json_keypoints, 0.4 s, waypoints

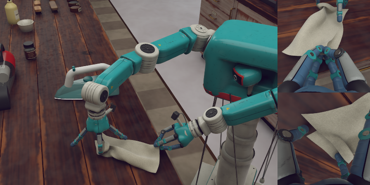R 642 -410 16, 3 2 -100, 77 64 4, 79, tips 0 -47 123, 95 0 110, 0 45 123, -93 0 111. L 564 -211 37, 44 -75 -49, -44 -66 62, 0, tips 0 5 124, 7 0 127, 0 -6 126, -6 0 125. Camera 1320 116 819, -73 -39 -57, -48 88 0
{"right": {"points": [638.0, -412.5, 135.4, 604.3, -441.5, 13.6, 680.0, -378.5, 17.5], "thumb": [0.0, -46.6, 123.1], "index": [94.9, 0.0, 109.7], "middle": [0.0, 45.4, 123.3], "ring": [-93.3, 0.0, 111.1]}, "left": {"points": [510.5, -121.2, 95.3, 559.4, -218.0, 43.0, 568.1, -204.9, 30.7], "thumb": [0.0, 5.3, 123.7], "index": [7.0, 0.0, 126.6], "middle": [0.0, -6.5, 126.4], "ring": [-5.7, 0.0, 125.1]}}

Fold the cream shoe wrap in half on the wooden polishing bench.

{"right": {"points": [640.9, -410.6, 135.8, 610.7, -440.7, 13.3, 684.1, -374.9, 18.8], "thumb": [0.0, -46.1, 123.1], "index": [96.7, 0.0, 108.7], "middle": [0.0, 45.6, 123.6], "ring": [-96.6, 0.0, 107.9]}, "left": {"points": [510.8, -121.0, 95.1, 559.7, -217.8, 42.8, 568.4, -204.7, 30.5], "thumb": [0.0, -7.7, 116.5], "index": [-15.6, 0.0, 112.5], "middle": [0.0, 15.9, 112.3], "ring": [14.8, 0.0, 112.0]}}
